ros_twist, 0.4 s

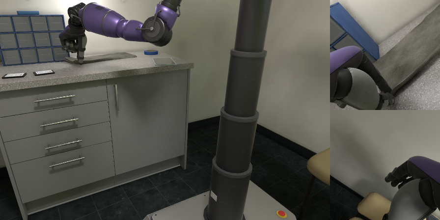R 659 81 1328, 0 0 -100, 100 0 0, 168, tips 26 -18 216, 37 182 218, 7 183 219, -22 184 213, -49 181 180. L -456 934 947, -3 12 -99, 15 -98 -12, 0, tips 27 -67 218, 29 -94 221, 11 -79 110, -18 -76 98, -39 -73 89. Camera -663 -636 1231, 43 82 -39, 89 -46 0

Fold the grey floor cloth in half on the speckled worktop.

right_twist: {linear: {x: 0.000, y: 0.000, z: 0.000}, angular: {x: 0.00, y: 0.00, z: 0.00}}
right_gripper: {position: 0.168}
right_thumb: {thumb_x: 0.000, thumb_y: 0.000, thumb_z: 0.000}
right_index: {index_x: 0.000, index_y: 0.000, index_z: 0.000}
right_middle: {middle_x: 0.000, middle_y: 0.000, middle_z: 0.000}
right_ring: {ring_x: 0.000, ring_y: 0.000, ring_z: 0.000}
right_little: {little_x: 0.000, little_y: 0.000, little_z: 0.000}
left_twist: {linear: {x: 0.000, y: -0.005, z: 0.000}, angular: {x: 0.00, y: 0.00, z: 0.00}}
left_gripper: {position: 0.000}
left_thumb: {thumb_x: 0.000, thumb_y: 0.000, thumb_z: 0.000}
left_index: {index_x: 0.000, index_y: 0.000, index_z: 0.000}
left_middle: {middle_x: 0.000, middle_y: 0.000, middle_z: 0.000}
left_ring: {ring_x: 0.000, ring_y: 0.000, ring_z: 0.000}
left_little: {little_x: 0.000, little_y: 0.000, little_z: 0.000}
